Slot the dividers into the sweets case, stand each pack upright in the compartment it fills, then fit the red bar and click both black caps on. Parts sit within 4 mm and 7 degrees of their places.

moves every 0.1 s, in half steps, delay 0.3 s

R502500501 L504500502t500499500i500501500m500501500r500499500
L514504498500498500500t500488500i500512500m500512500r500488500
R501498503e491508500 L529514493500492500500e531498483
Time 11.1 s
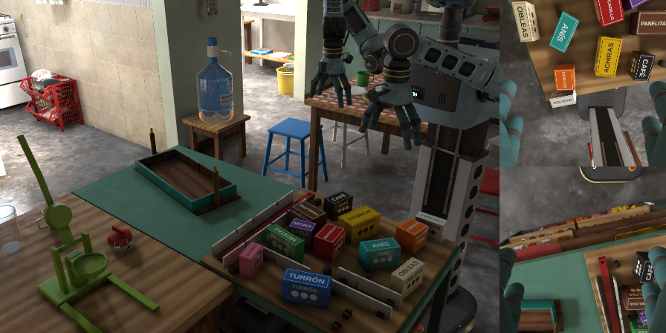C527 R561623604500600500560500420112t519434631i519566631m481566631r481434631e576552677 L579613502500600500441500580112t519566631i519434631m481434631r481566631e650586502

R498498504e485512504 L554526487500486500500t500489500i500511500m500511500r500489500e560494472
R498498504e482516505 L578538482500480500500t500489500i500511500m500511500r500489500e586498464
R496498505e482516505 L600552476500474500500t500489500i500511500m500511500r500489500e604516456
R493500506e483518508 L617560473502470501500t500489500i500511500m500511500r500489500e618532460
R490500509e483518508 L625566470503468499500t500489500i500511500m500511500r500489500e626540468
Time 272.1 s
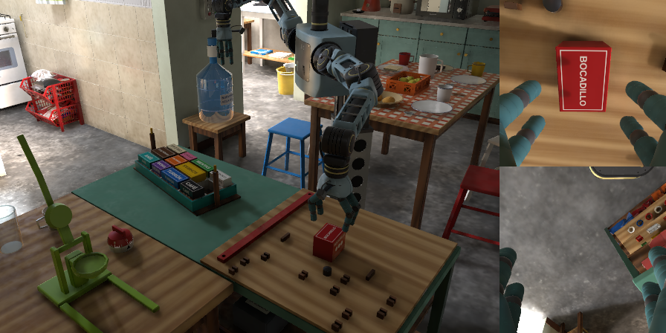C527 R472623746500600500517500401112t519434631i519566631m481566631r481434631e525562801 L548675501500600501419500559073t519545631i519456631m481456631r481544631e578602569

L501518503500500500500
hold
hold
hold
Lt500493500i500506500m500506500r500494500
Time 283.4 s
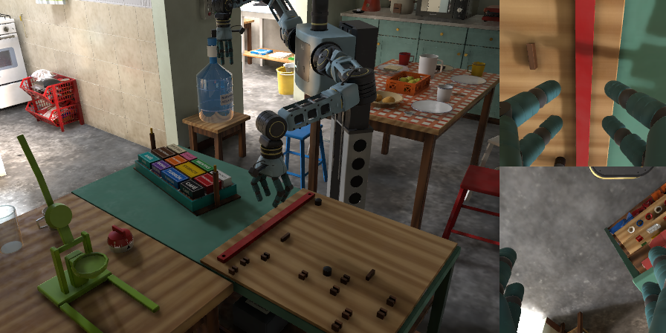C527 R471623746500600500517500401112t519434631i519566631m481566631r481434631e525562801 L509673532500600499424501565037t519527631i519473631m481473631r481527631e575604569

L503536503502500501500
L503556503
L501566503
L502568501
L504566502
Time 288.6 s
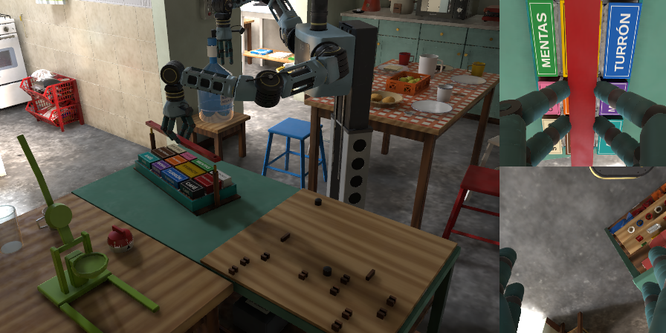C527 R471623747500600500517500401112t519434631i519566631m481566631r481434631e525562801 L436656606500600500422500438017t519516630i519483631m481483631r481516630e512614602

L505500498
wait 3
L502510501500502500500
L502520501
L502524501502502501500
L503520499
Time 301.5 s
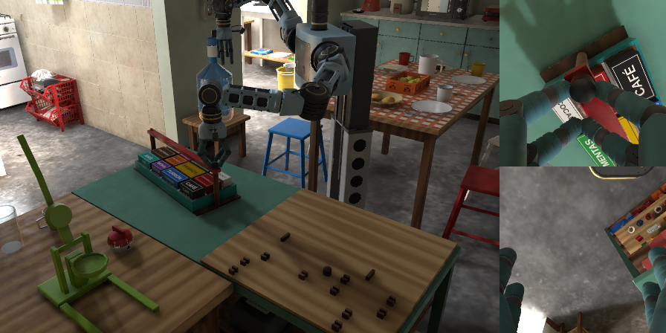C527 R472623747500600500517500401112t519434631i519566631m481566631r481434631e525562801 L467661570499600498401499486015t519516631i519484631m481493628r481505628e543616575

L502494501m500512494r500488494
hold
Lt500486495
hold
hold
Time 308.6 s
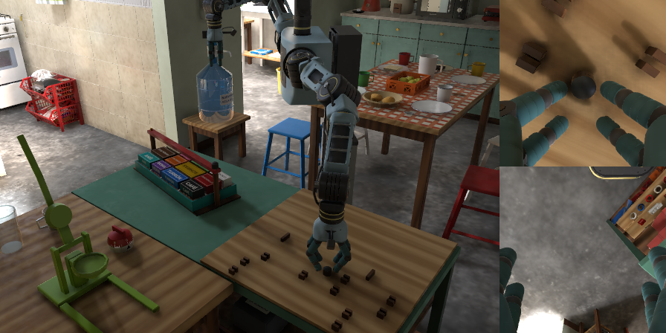C527 R463623740500600500499500400112t519434631i519566631m481566631r481434631e524561785 L542692481500600500401499517029t519523631i519478631m481477631r481522630e556604549

Lt500489500i500510500m500511500r500490500
L500500500t500496499i500507498m500507498r500494498
Lt500497500i500504500m500504500r500496500
Lt500499500m500505500r500496500
Lt500501501i500499501m500503501r500497501
Lt500501500m500504500r500496500
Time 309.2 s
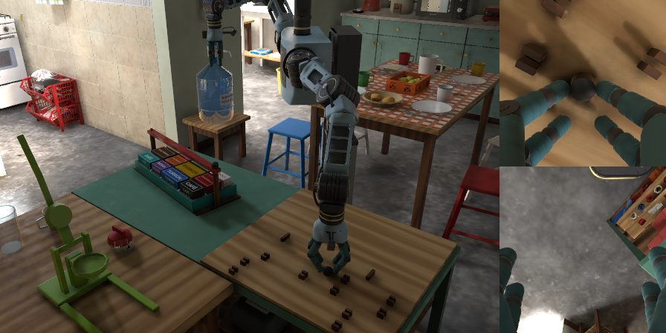C527 R463623740500600500499500400112t519434631i519566631m481566631r481434631e524561785 L542692481500600500401500517020t519518631i519482631m481484631r481517630e556605549

Lt500495498i500507498m500505498r500495498
Lt500487495i500518493m500515493r500485493
Lt500482493i500526488m500522488r500478489
Li500526487m500520489r500481490
Lm500515491r500485492
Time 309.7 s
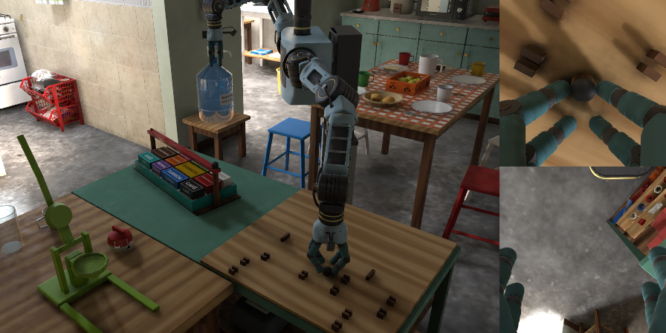C527 R463623740500600500499500400112t519434631i519566631m481566631r481434631e524561785 L542693480500600500401500517018t519517631i519483631m481488630r481512630e556605549

L501494503i500526487m500515492
L499478506
L495458511500502500500
L481446529500506500500
L465444550500510500500
L442446577500516500500
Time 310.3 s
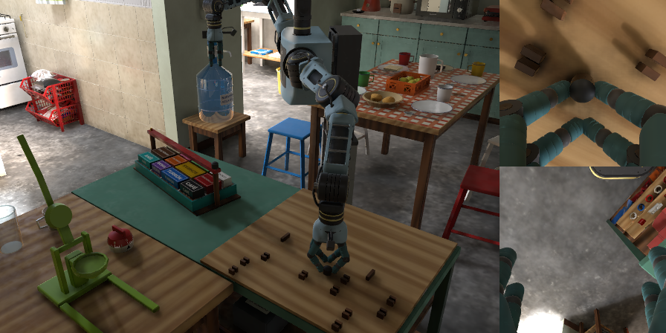C527 R462623740500600500499500400112t519434631i519566631m481566631r481434631e524561785 L542691481500600500401500517016t519515630i519484631m481495627r481506627e558602549

L426450599500522500500e547440527
L413452613502524501500e540446528
L409454617502526501500e527456523
L408454619502526501500
L409454622502526501500
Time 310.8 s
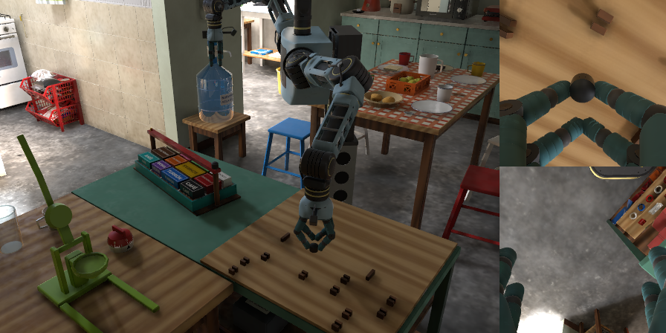C527 R463623740500600500499500400112t519434631i519566631m481566631r481434631e524561785 L531679495501600499404501528016t519515630i519484631m481495627r481506627e568589554

L409454622504524502500
L409454622504524502500
L409456622504526502500e486494496
L409456622504526500500e479504489
L409456622503526499500e467512481
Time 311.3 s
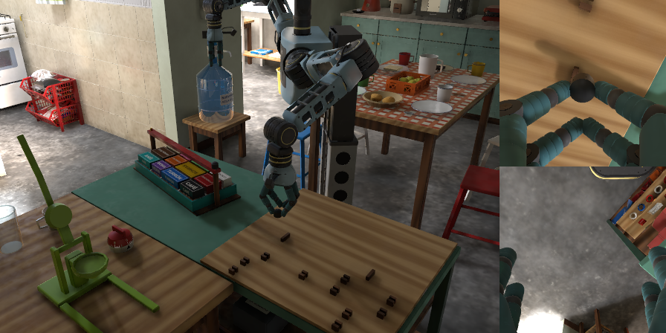C527 R463623740500600500499500400112t519434631i519566631m481566631r481434631e524561785 L510669520500600498411501545016t519515630i519484631m481495627r481506627e569581557

L410456620502526501500e456520476
L409456622502526501500
L407456621504526502500
L407460621504526502500
L408466624504526502500
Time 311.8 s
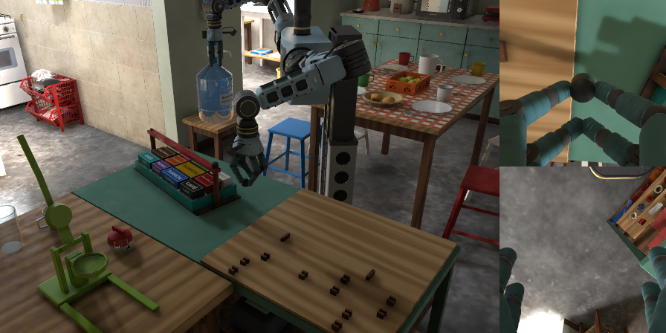C527 R462623740500600500499500400112t519434631i519566631m481566631r481434631e524561785 L490659546500600498422501562016t519515630i519484631m481495627r481506627e561583554

L408474624502526501500
L406478625502526501500
L405480626502526501500
L405480626502526501500e334614539
L405480626502526501500e338584560
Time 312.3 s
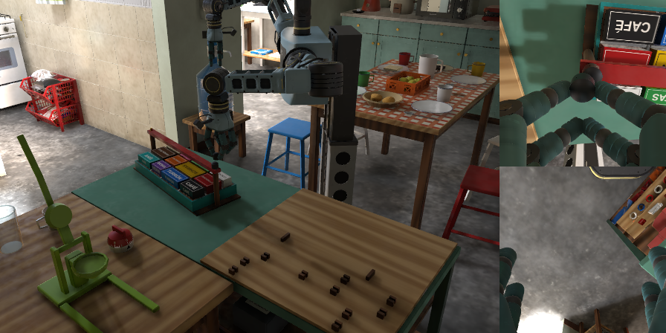C527 R462623740500600500499500400112t519434631i519566631m481566631r481434631e524561785 L469651572500600499436501576016t519515630i519484631m481495627r481506627e538599547

L404478628502526501500e348540573
L406478629500526500500e361496579
L409478628499528502500e377464581
L408478625499528502500e389448589
L408476625501528503500e399450600
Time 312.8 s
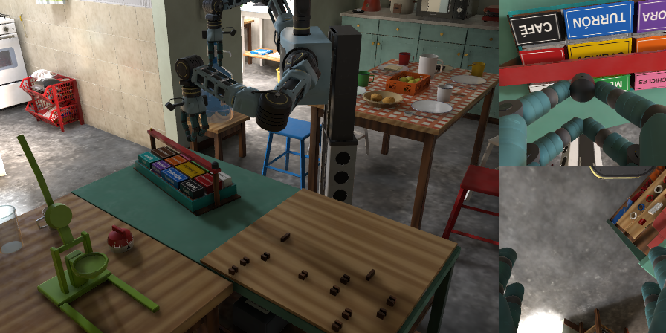C527 R462623740500600500499500400112t519434631i519566631m481566631r481434631e525561785 L447647599501600500451500587016t519515630i519484631m481495627r481506627e503615559

L406476625500526504500e406452614
L407478623500526504500e417462625
L413480614500524504500e434468630
L422484603500522504500e447470630
L439496585500518504500e463478613
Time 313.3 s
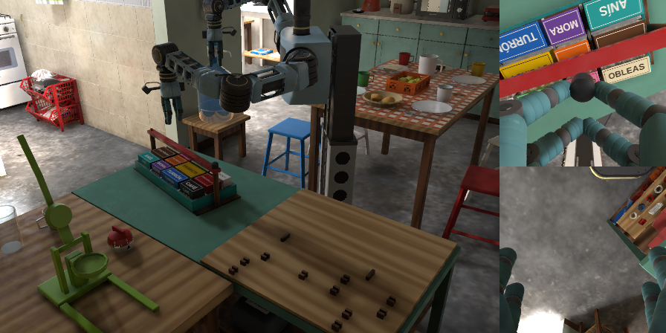C527 R462623740500600500499500400112t519434631i519566631m481566631r481434631e525561785 L426643626502600500470501595016t519515630i519484631m481495627r481506627e481605581

L455508563500514504500e478490589
L472526540500510504500
L484536521
L494528508
hold
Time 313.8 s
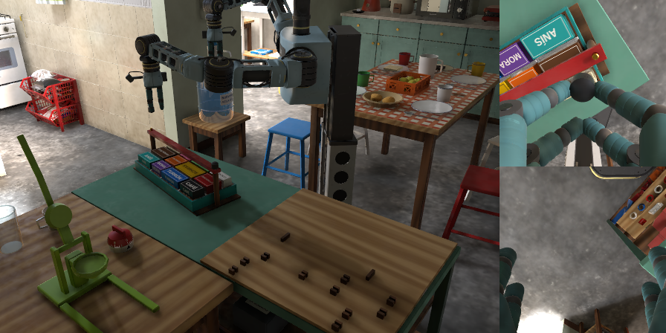C527 R462623741500600500499500400112t519434631i519566631m481566631r481434631e525561785 L411642646501600500484501599016t519515630i519484631m481495627r481506627e473601604

hold
hold
hold
L501500498
L503512499
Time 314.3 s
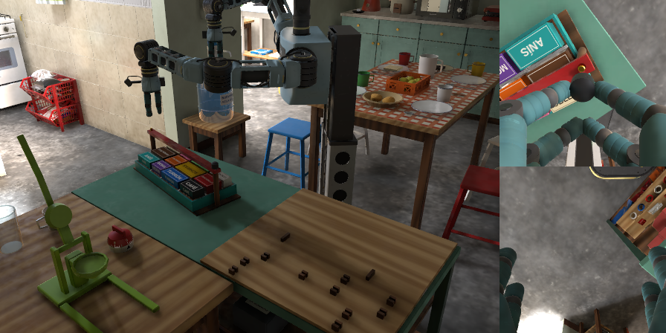C527 R462623740500600500499500400112t519434631i519566631m481566631r481434631e525561785 L409646647500600500486500599016t519515630i519484631m481495627r481506627e472603605

L503532497
L505550498
L504556495
L503548497
L503532497
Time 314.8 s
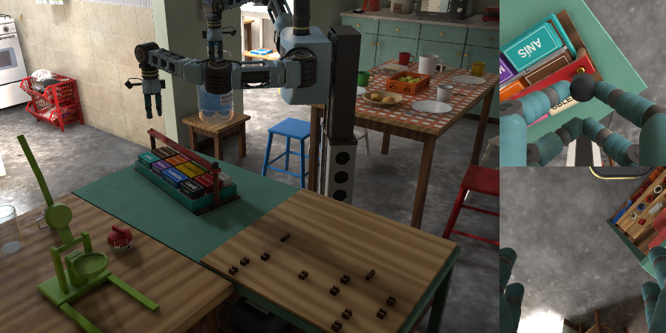C527 R462623741500600500499500400112t519434631i519566631m481566631r481434631e525561785 L409653648500600499486501599016t519515630i519484631m481495627r481506627e472605605

L503520499
L503514499
L503510499
hold
L503504499
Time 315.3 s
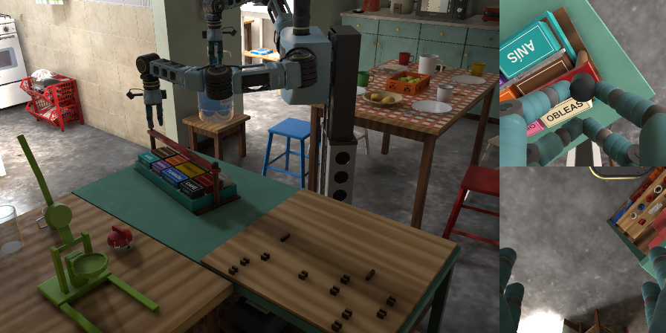C527 R462623740500600500499500400112t519434631i519566631m481566631r481434631e525561785 L409659647500600500486500599016t519515630i519484631m481495627r481506627e473609604

L503504499501500498500
hold
hold
hold
L503484499
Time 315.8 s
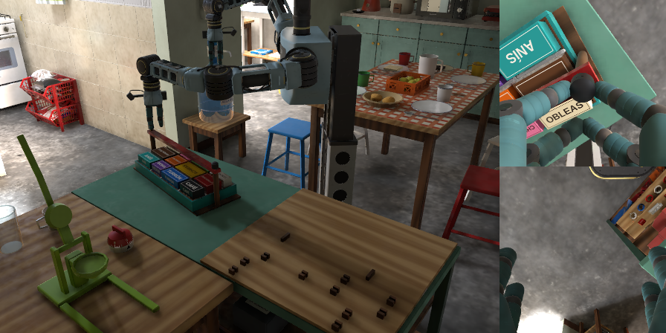C527 R463623740500600500499500400112t519434631i519566631m481566631r481434631e525561785 L409659647500600500486500599015t519516630i519484631m481495627r481506627e473609604

L503466499
L503446499
L504438500
L504444500
L503456497
L503474497
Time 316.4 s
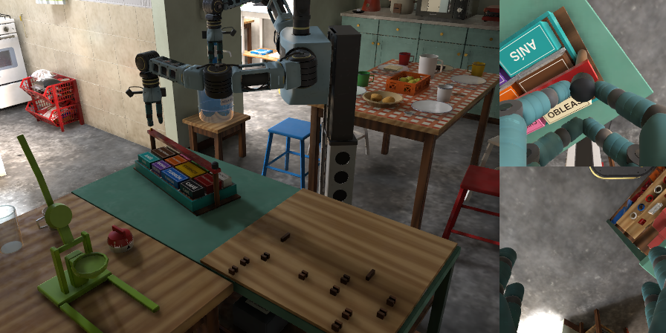C527 R462623740500600500499500400112t519434631i519566631m481566631r481434631e525561785 L409653647500600500486500599016t519516630i519484631m481495627r481506627e473605604

hold
L503496499
hold
hold
hold
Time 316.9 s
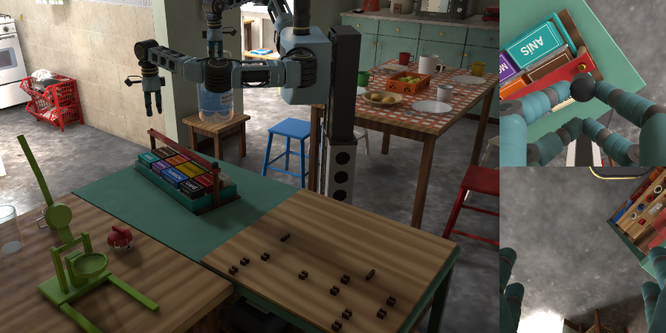C527 R462623740500600500499500400112t519434631i519566631m481566631r481434631e525561785 L409646647500600500486500599016t519516630i519484631m481495627r481506627e472603605

hold
L503500497
L504500495
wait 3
L503512499499500502500
L503526499496500505500
L503542499
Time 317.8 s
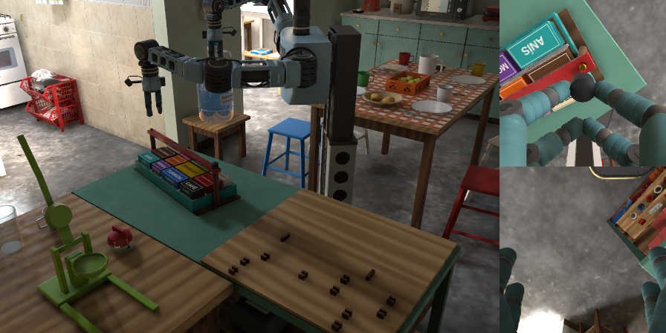C527 R462623740500600500499500400112t519434631i519566631m481566631r481434631e525561785 L410646647500600500486500599016t519516630i519484631m481495627r481506627e472603605

L503546497497500503500
L503544497
L503536497
L503528499
L503520499
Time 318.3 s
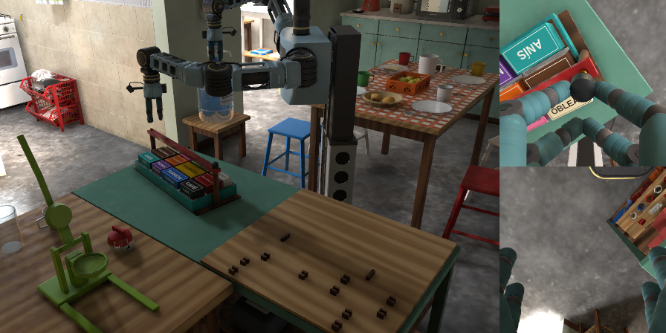C527 R462623740500600500499500400112t519434631i519566631m481566631r481434631e525561785 L410654647498600497486502599016t519516630i519484631m481495627r481506627e473606604

L503514499
L503512499
hold
hold
hold
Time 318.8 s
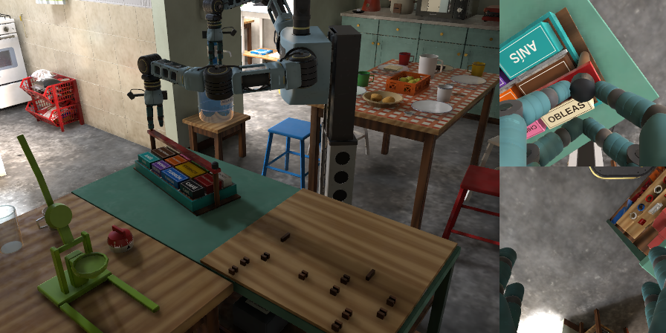C527 R462623740500600500499500400112t519434631i519566631m481566631r481434631e525561785 L410659647498600497486502599016t519516630i519484631m481495627r481506627e473609604

hold
L503502497
L503506497
L503510497
L503512499
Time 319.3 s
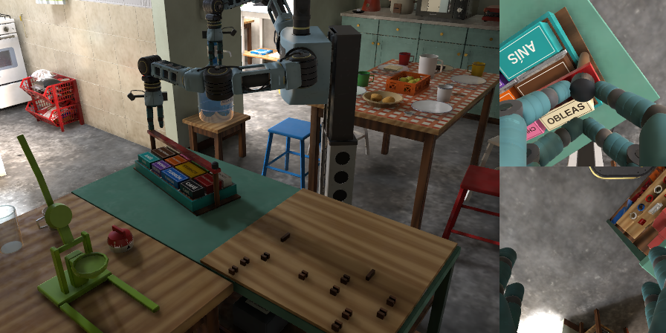C527 R462623741500600500499500400112t519434631i519566631m481566631r481434631e525561785 L410660647498600497486502599016t519516630i519484631m481495627r481506627e473609603

L503510499
L503512497
L503512497
hold
L503504497
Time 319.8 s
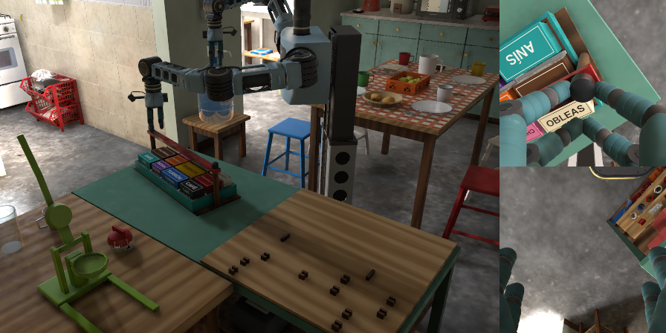C527 R463623741500600500499500400112t519434631i519566631m481566631r481434631e525561785 L410661647498600497486502599015t519516630i519484630m481495627r481506627e473609603

L503500497
L503496497
L503494497
L503494497500500500500
hold
hold
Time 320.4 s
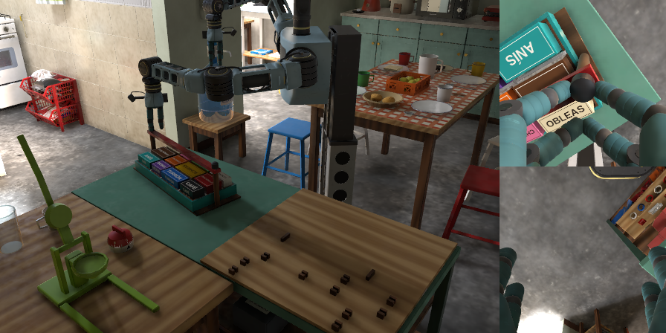C527 R462623741500600500499500400112t519434631i519566631m481566631r481434631e525561785 L409661647498600497486502599015t519516630i519484630m481495627r481506627e473609603

hold
L503498497t500492497i500514495m500508496r500493496
Lt500499500i500499500m500501500r500501500
Lt500502500i500498500m500498500r500502500
L503496497t500504500i500496500m500496500r500504500
L505478498t500511500i500490500m500485502r500513502
L505454498t500515500i500488500m500480503r500518503
L510430498t500509500i500491500m500482502r500517502
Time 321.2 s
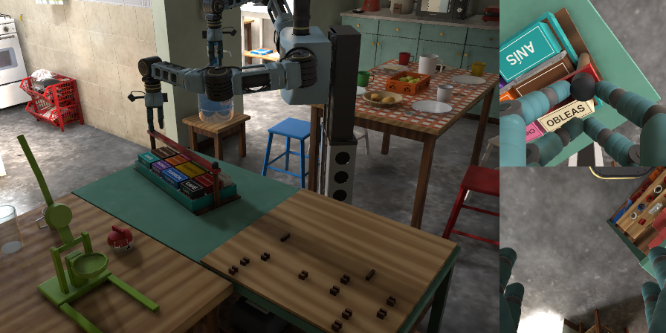C527 R462623741500600500499500400112t519434631i519566631m481566631r481434631e525561785 L410661647498600497486502599020t519518631i519482631m481493628r481508628e473609603

L521418496m500488501r500512501
L546422490m500493501r500507501
L572432481
L587446475
L589456476e525480432
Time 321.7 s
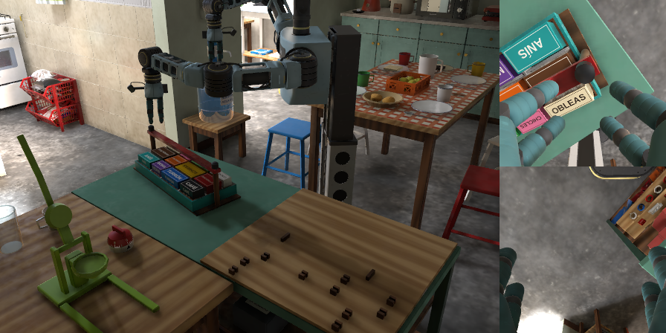C527 R462623741500600500499500400112t519434631i519566631m481566631r481434631e525561785 L413647647497600497486502599044t519531631i519471631m481472631r481528630e473604600

L577466479r500501500e520478450
L559476485e515476465
L536486492e511482479
Le502492495
L507498499
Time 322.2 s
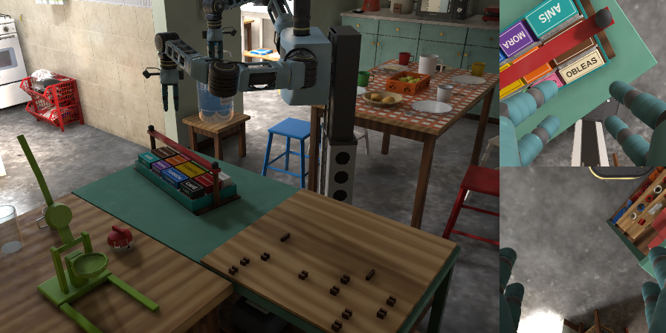C527 R463623740500600500499500400112t519434631i519566631m481566631r481434631e525561785 L429638642496600497486502599044t519530631i519470631m481471631r481530631e479600586

hold
hold
hold
hold
hold
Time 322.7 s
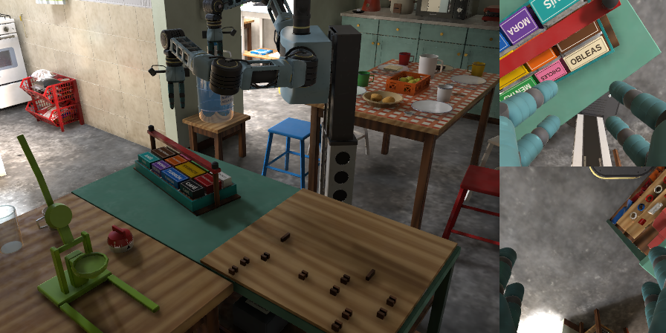C527 R462623740500600500499500400112t519434631i519566631m481566631r481434631e525561785 L432637642498600497486502599044t519530631i519470631m481471631r481530631e479598585

hold
hold
hold
hold
hold
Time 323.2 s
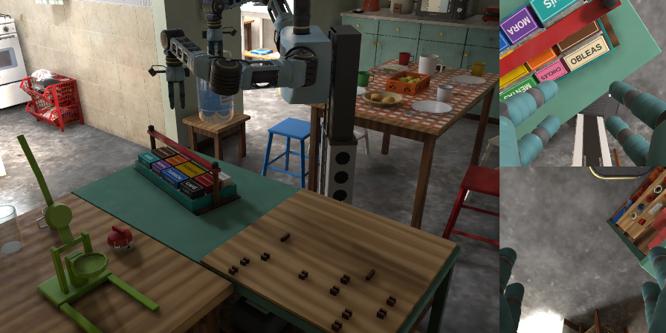C527 R462623740500600500499500400112t519434631i519566631m481566631r481434631e525561785 L432637642498600497486502599044t519530631i519470631m481471631r481530631e479598585

hold
hold
hold
hold
hold
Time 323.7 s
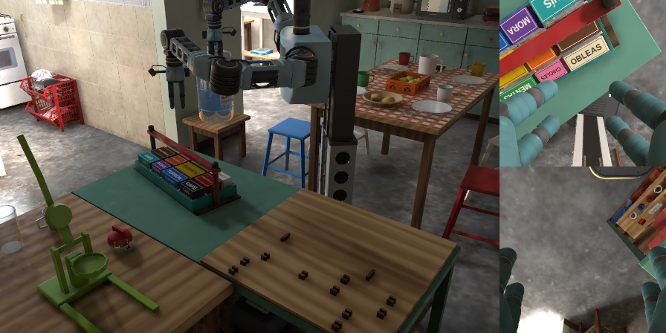C527 R462623740500600500499500400112t519434631i519566631m481566631r481434631e525561785 L432637642498600497486502599044t519530631i519470631m481471631r481530631e479598585

done
